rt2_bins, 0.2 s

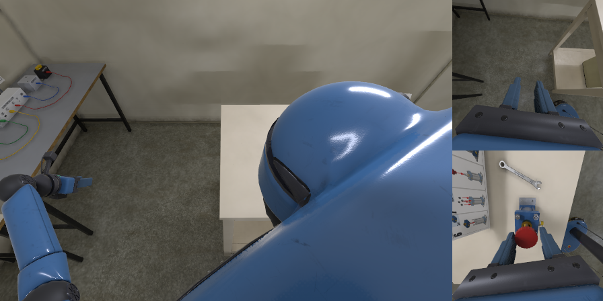R 33 -797 225, 0 0 -100, -81 59 0, 49. L 722 9 207, 31 -48 -82, -84 -54 0, 30. Base. Head -48 52. Camera 81 -56 876, 41 -46 -79, -74 -67 0

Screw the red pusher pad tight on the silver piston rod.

0 128 128 128 128 128 128 231 128 128 128 128 128 128 173 128 128 128 128 128
